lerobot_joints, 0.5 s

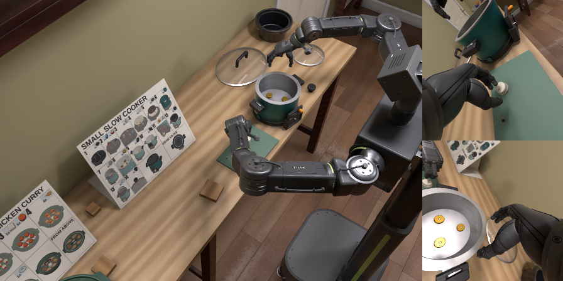R joints 99 57 -93 103 85 -59 19, 562 -200 200, 0 0 -100, 86 50 0, 70, tips 13 -2 104, 20 81 105, 6 81 106, -9 34 55, -19 34 49. L joints 96 42 -114 95 115 -37 -36, 526 105 58, 0 1 -100, -28 96 1, 25, tips 12 -21 105, 20 -58 105, 5 -58 105, -8 -34 56, -18 -33 50. Torso joints 735. Base. Camera 29 1014 1399, 36 -49 -80, -81 -59 0
{"right_j1.pos": 99.5, "right_j2.pos": 56.6, "right_j3.pos": -92.5, "right_j4.pos": 103.0, "right_j5.pos": 84.8, "right_j6.pos": -58.8, "right_j7.pos": 19.2, "right_grip.pos": 87, "right_thumb_x.pos": 12.7, "right_thumb_y.pos": -2.3, "right_thumb_z.pos": 104.2, "right_index_x.pos": 19.8, "right_index_y.pos": 80.7, "right_index_z.pos": 105.1, "right_middle_x.pos": 5.5, "right_middle_y.pos": 80.7, "right_middle_z.pos": 105.5, "right_ring_x.pos": -8.6, "right_ring_y.pos": 34.2, "right_ring_z.pos": 55.5, "right_little_x.pos": -18.5, "right_little_y.pos": 33.6, "right_little_z.pos": 49.2, "left_j1.pos": 95.7, "left_j2.pos": 42.3, "left_j3.pos": -114.0, "left_j4.pos": 95.2, "left_j5.pos": 114.5, "left_j6.pos": -37.0, "left_j7.pos": -36.3, "left_grip.pos": 31, "left_thumb_x.pos": 12.4, "left_thumb_y.pos": -20.9, "left_thumb_z.pos": 104.5, "left_index_x.pos": 19.9, "left_index_y.pos": -58.3, "left_index_z.pos": 105.0, "left_middle_x.pos": 5.2, "left_middle_y.pos": -58.3, "left_middle_z.pos": 105.3, "left_ring_x.pos": -8.3, "left_ring_y.pos": -33.7, "left_ring_z.pos": 55.5, "left_little_x.pos": -18.1, "left_little_y.pos": -32.9, "left_little_z.pos": 50.1, "t1.pos": 734.5, "forward.pos": 0.0, "left.pos": 0.0, "turn_left.pos": 0.0}

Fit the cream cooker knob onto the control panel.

{"right_j1.pos": 99.5, "right_j2.pos": 56.6, "right_j3.pos": -92.5, "right_j4.pos": 103.0, "right_j5.pos": 84.8, "right_j6.pos": -58.9, "right_j7.pos": 19.2, "right_grip.pos": 88, "right_thumb_x.pos": 12.4, "right_thumb_y.pos": -2.8, "right_thumb_z.pos": 104.2, "right_index_x.pos": 19.8, "right_index_y.pos": 80.9, "right_index_z.pos": 105.0, "right_middle_x.pos": 5.5, "right_middle_y.pos": 81.1, "right_middle_z.pos": 105.5, "right_ring_x.pos": -8.6, "right_ring_y.pos": 34.3, "right_ring_z.pos": 55.6, "right_little_x.pos": -18.4, "right_little_y.pos": 33.6, "right_little_z.pos": 49.2, "left_j1.pos": 92.6, "left_j2.pos": 39.3, "left_j3.pos": -113.5, "left_j4.pos": 93.1, "left_j5.pos": 113.8, "left_j6.pos": -34.8, "left_j7.pos": -36.3, "left_grip.pos": 52, "left_thumb_x.pos": 12.4, "left_thumb_y.pos": -12.4, "left_thumb_z.pos": 104.4, "left_index_x.pos": 19.8, "left_index_y.pos": -66.0, "left_index_z.pos": 104.9, "left_middle_x.pos": 5.2, "left_middle_y.pos": -66.0, "left_middle_z.pos": 105.2, "left_ring_x.pos": -8.3, "left_ring_y.pos": -33.8, "left_ring_z.pos": 55.7, "left_little_x.pos": -17.7, "left_little_y.pos": -33.0, "left_little_z.pos": 49.6, "t1.pos": 734.5, "forward.pos": 0.0, "left.pos": 0.0, "turn_left.pos": 0.0}
